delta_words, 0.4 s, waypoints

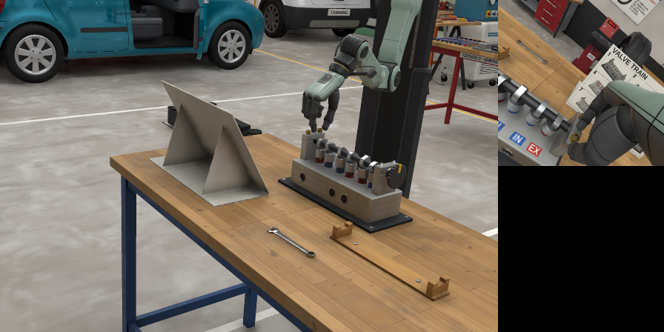R 251 503 1742, -1 100 1, -82 0 -57, 12, tips 19 34 149, 20 78 150, 8 52 89, -13 48 80. Base. Camera 1549, 2 35 94, 100 -7 0

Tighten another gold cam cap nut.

R right 0 ccw 33 tipright 1 open 1t500500500i500499500m500500500r500500500 B500500500
